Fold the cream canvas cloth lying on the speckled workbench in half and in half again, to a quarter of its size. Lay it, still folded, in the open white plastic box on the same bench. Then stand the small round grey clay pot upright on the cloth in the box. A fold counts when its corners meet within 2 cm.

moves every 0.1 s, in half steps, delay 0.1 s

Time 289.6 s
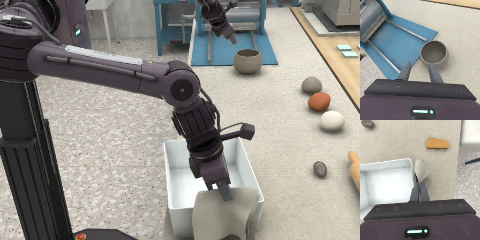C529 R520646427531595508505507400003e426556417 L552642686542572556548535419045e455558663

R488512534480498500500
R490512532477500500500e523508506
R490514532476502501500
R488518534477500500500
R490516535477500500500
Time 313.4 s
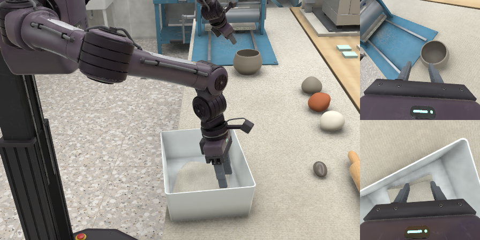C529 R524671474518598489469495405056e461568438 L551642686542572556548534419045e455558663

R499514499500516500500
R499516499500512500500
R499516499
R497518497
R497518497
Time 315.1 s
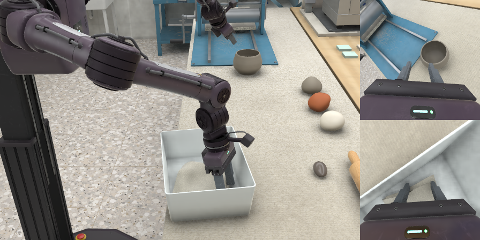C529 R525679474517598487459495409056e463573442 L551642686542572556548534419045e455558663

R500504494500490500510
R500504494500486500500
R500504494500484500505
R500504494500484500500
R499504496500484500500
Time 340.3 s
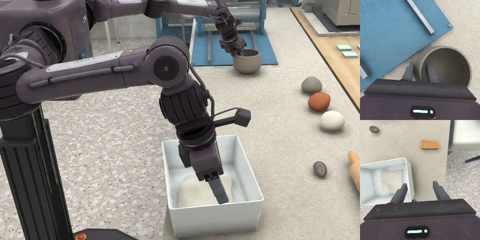C529 R515631415530594515506514401068e421573416 L563672699535588531571496430030e472590648

L494482494
L494480494
L493482496
L494488497
L494492497499500499500
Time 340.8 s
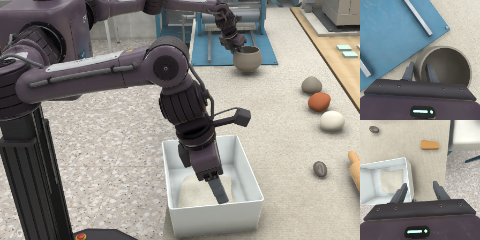C529 R515630415530594515506514401068e421573416 L563668699536588531571496430030e470588650

hold
hold
L496494496
hold
hold
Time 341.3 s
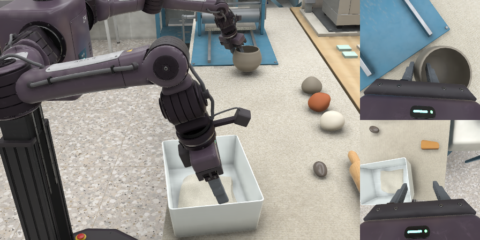C529 R515630415530594515506514401068e421573416 L563667698536588531571495430030e470587651

L490492487
L485488473499502499500
L481482457499506499500
L478480446499508499500
L478480440499508499500
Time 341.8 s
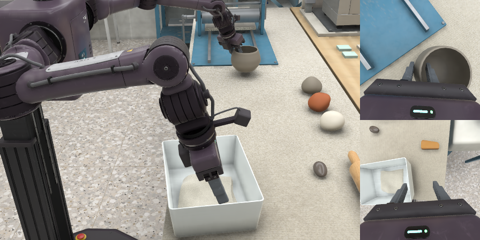C529 R515630415530594515506514401068e421573416 L560665691537588530569495428030e464585656

L481480437499508499500
L481482435499510499500
L480482433499510499500
L478484435499510499500
L483484433499510499500
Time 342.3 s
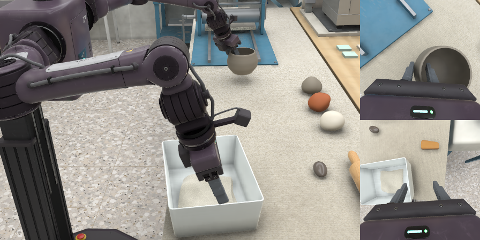C529 R515631415530594515506514401068e421573416 L555661674540588526563495422030e455582663

L485486433499510499500e501490499
Re507494502 L487488432499512501500
L487486435499512501500e506496497
L487486435499512499500
L481494437499514499500
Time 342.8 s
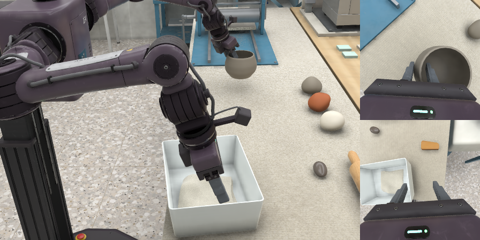C529 R515631415530594515506514401068e421573416 L551659656542588522554495416030e454579664

L490486435499514499500
L485490433500514500500
L486490430499514499500
L484490429499514499500
L484492429497514500500
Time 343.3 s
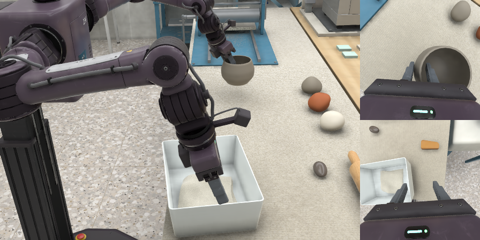C529 R515631415530594515506514401068e421574416 L548657638545588516542495410030e454580664

L486494428497514500500
L488494428499514499500
L490492429500514500500e529490481
L490490432500514500500
L490488435497514500500
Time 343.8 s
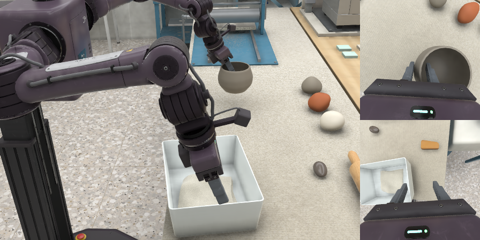C529 R515630415530594515506514401068e421573416 L545655618546588510530495405030e459578661

L488488439497514500500
L490482435499514499500
L490480435499514499500
L488476433499516499500
L487476435499516499500e527484471
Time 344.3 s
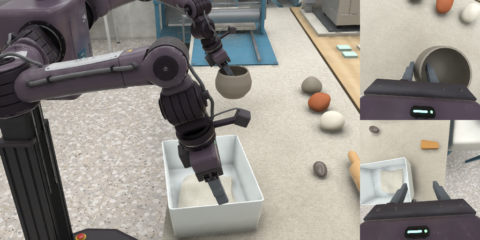C529 R515631415530594515506514401068e421572416 L542652600547588503516495401030e464577656

L487474435497514500500
L488474436499514501500
L491476436499514501500
L490480438499514499500
L488478439499514499500
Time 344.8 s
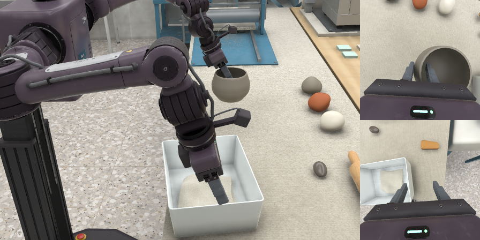C529 R515631415530594515506514401068e421573416 L540646581547588497503495400030e471573648

L488478439497514500500
L490480438497514500500
L488484433499516499500
L488486433499516499500
L485490433497514500500e525490454
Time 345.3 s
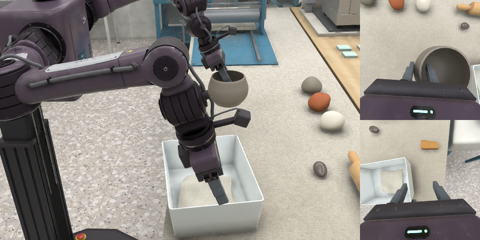C529 R515631415530594515506514401068e421573416 L537642563547588490488495401030e477571639

L485492433497514500500
L487492432499514499500
L487494432499514501500
L487490432499514501500
L487490432499516499500
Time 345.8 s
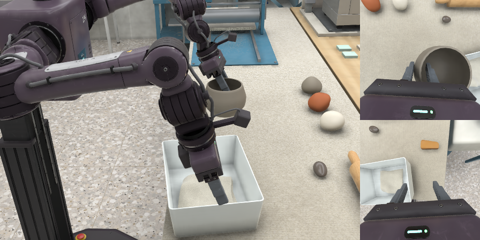C529 R515631415530594515506514401068e421573416 L534641544544588484475495403030e483569627

L484492432499516499500
L485496433497514500500
L488498433497514500500
L485498433497514500500
L481496435497514500500e507496444
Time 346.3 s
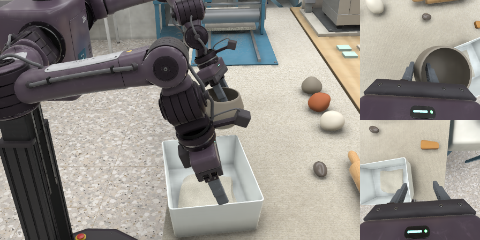C529 R515631415530594515506514401068e421572416 L531640524542588478461495408030e487569613

L484494435497514500500
L487494435499514499500
L488496436500512500500
L488496436499512501500
L487496435497514500500
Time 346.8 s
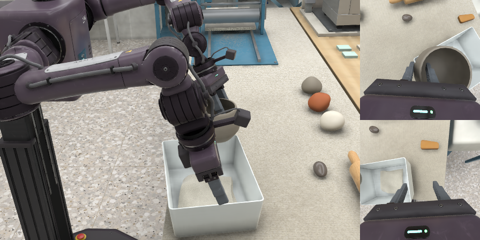C529 R515631415530594515506514401068e421573416 L528640506539588473450495413030e487569598

L487500432497514500500
L486506428497514500500
L486514425497514500500
L486522430499512499500
L487524440499510499500
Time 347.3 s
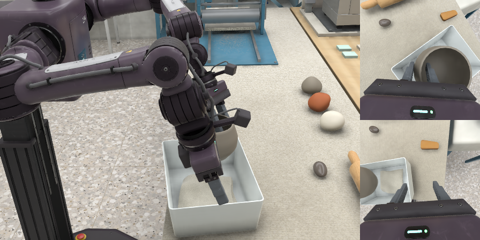C529 R515631415530594515506514401068e421573416 L524643485535588468439495421030e485571582

L487526457497508500500
L488532476
L490538487
L492540491
L496532496
